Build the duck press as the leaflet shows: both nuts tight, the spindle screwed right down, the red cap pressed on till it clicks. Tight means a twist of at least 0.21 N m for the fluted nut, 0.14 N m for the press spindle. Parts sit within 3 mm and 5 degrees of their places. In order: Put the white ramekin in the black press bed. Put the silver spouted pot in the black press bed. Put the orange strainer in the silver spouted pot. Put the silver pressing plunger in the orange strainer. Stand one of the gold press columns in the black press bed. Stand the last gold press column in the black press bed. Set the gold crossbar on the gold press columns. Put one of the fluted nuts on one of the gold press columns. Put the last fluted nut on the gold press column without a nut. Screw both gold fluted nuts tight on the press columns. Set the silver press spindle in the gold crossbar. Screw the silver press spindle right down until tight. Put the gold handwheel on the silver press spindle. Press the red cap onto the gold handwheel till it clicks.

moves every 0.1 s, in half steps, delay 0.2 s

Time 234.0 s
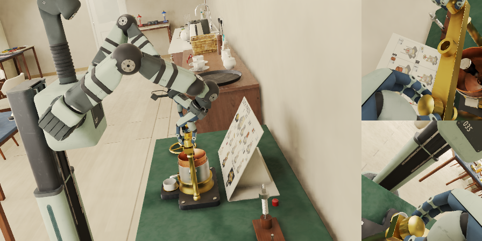C520 R487624532500600499415500553020t511523604i520556605m505555604r491534552e452539495 L487624582499600501433499574021t513478604i520443605m504445605r491466552e436527638

R493498497502600499500r500501498 L496496498500604500500
R493498497502600499500 L494496499500604500500r500499498
R494498499500600500500r500501498 L494498499500604500500
R493498500500602500500 L496498501500604500500
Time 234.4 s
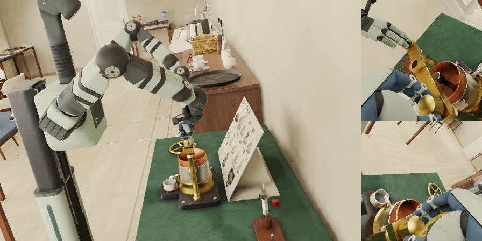C520 R487624531500600500476500597020t511523604i520556605m505555605r491535549e444535477 L487624581500600500507500600021t513478604i520443605m505445605r491466550e442533637

R494498502500600500500 L494498502500602500500t501480493r500499498
R494500502500600500500t506520493i498489496r500501499 L494498502500602500500
R494500502499602498500 L494498502500604500500
R493500505499600498500 L495498503500604500500
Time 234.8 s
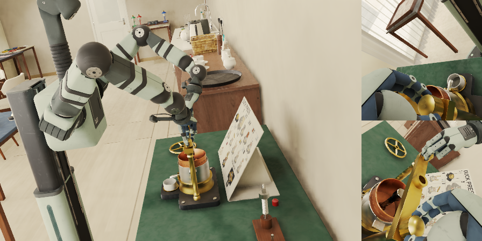C520 R487624531500600500560500580020t511523604i520557605m505555605r491536547e436530471 L487624581500600499582500557021t513478604i520444605m505445605r491464547e452538621

R493500505500600500500e504466580 L495498503500602500500
R495500503500596500500e520484579 L495498503502598499500
R496498505497592499500e527494588 L498498504502592499500
R496498505497596499500 L498498504501562502500
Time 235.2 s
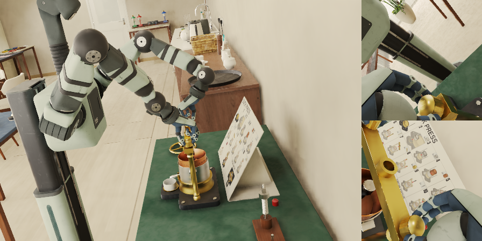C520 R486624531500600500596500527020t512523604i520557605m505555605r491536547e436524485 L487624581500600499600500492021t512478604i520444605m505446605r491464547e454541600

R497498507499596498500 L498496504500522500500
R497498507499566498500
R499498506499526498500 L498498504
hold
